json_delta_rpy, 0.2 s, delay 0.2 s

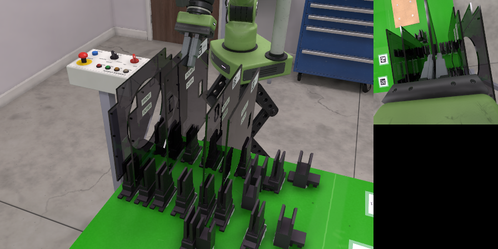R 448 461 413, 39 39 -83, 71 -71 0, 9. Camera 790 1294 832, -31 -76 -57, -93 38 0

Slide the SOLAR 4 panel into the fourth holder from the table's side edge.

{"arm": {"position": {"x": -3.2, "y": 3.4, "z": -2.9}, "grip": 0.00}}
